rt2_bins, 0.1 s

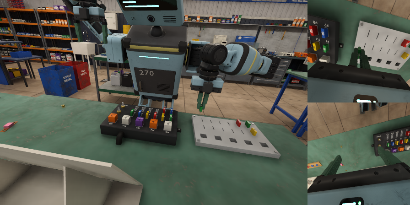R 350 -253 335, 0 0 -100, 0 100 0, 110. L 428 253 113, 0 0 -100, 0 100 0, 8. Base. Camera 969 126 371, -89 -12 -44, -17 98 6

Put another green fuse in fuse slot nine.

0 128 128 128 128 128 128 0 126 113 128 128 128 128 255 128 128 128
